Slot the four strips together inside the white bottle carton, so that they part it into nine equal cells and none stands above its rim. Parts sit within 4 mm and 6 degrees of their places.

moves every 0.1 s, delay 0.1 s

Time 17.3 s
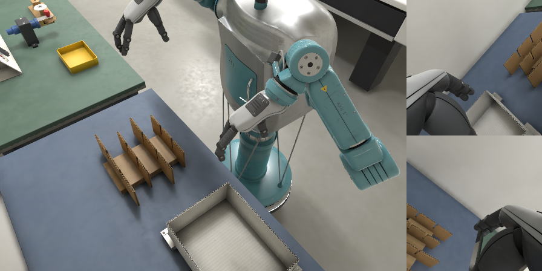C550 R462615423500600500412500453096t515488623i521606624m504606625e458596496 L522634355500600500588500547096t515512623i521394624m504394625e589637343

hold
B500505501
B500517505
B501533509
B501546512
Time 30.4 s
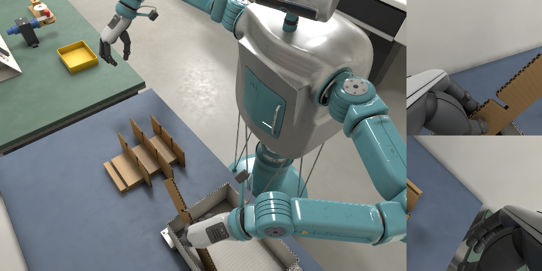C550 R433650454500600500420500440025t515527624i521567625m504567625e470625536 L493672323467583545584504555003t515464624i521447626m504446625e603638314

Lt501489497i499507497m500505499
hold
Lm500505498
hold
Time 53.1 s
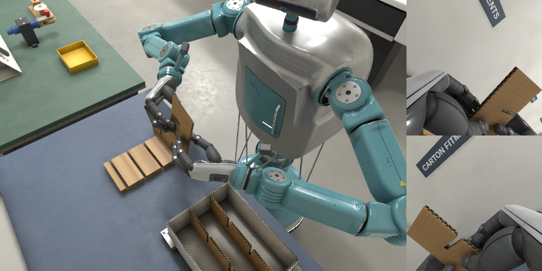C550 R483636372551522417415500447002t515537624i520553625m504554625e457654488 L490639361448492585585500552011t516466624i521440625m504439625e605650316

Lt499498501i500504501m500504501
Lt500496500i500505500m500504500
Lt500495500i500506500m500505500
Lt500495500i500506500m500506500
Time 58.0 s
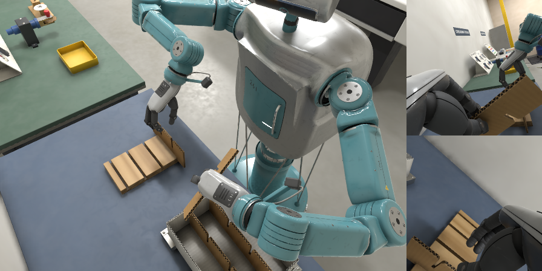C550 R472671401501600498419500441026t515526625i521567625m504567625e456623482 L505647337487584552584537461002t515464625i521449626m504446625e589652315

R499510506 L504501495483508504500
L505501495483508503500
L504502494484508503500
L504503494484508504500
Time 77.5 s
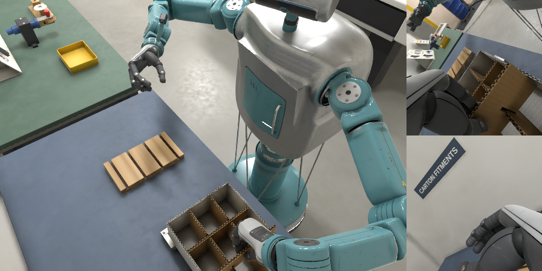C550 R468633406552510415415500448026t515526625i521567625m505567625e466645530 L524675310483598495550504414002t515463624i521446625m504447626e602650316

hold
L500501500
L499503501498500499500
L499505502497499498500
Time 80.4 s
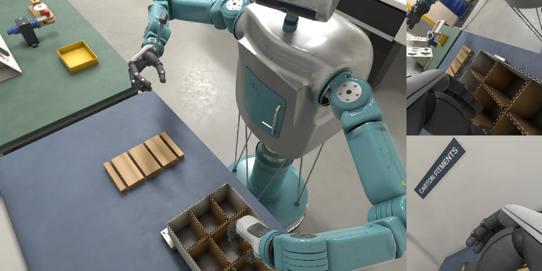C550 R468633406552510415415500448026t515526625i521567625m505567625e466645530 L523668310485599492551501414027t515474625i521433626m504433626e599647315

L500458499
L500468499
L500480500
L500490500
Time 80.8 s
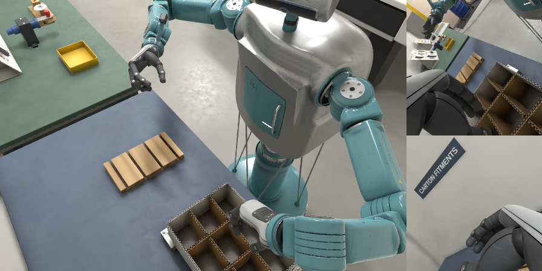C550 R468633406552510415415500448026t515526625i521567625m505567625e466645530 L523652310485599492551501414028t515475625i521432626m504432626e593643314

hold
L500500500
hold
hold
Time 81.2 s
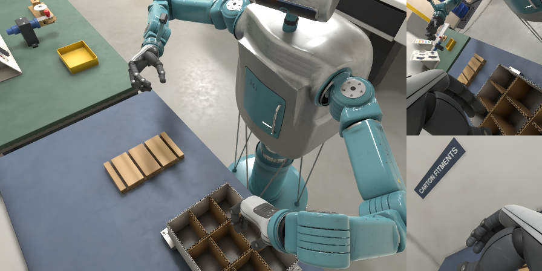C550 R468633406552510415415500448026t515526625i521567625m505567625e466645530 L523651310485599492551501414028t515475625i521432626m504432626e593642314

hold
hold
hold
hold
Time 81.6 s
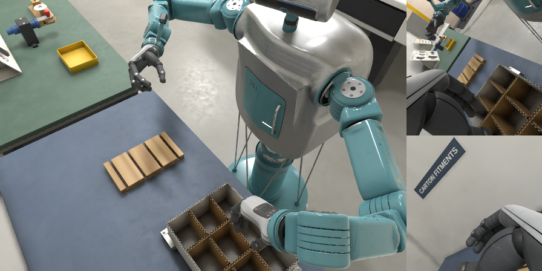C550 R468633406552510415415500448026t515526625i521567625m505567625e466645530 L523651310485599492551501414028t515475625i521432626m504432626e593642314

hold
hold
hold
hold
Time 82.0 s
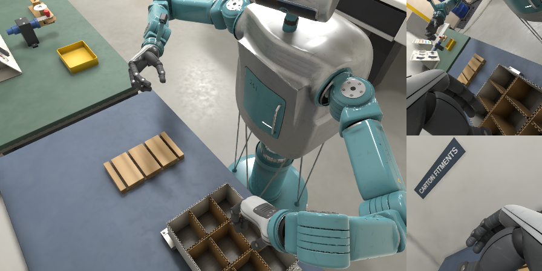C550 R468633406552510415415500448026t515526625i521567625m505567625e466645530 L523651310485599492551501414028t515475625i521432626m504432626e593642314

done
